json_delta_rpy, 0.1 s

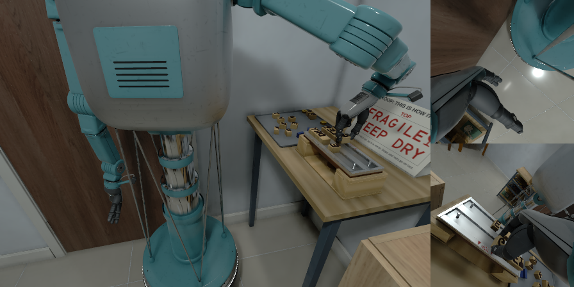R -13 -548 910, 0 0 -100, -26 97 -1, 13, tips 16 27 124, 15 65 125, 7 45 63. L -74 279 542, -82 -3 -57, -54 -29 79, 96, tips 15 12 123, 21 -106 124, 4 -106 125. Base. Camera -648 -204 1268, 85 8 -52, 8 -100 -3

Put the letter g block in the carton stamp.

{"right": {"position": {"x": 0.0, "y": 0.0, "z": -1.0}, "rotation": {"roll": 0.0, "pitch": 0.0, "yaw": 0.5}, "grip": 0.00}}
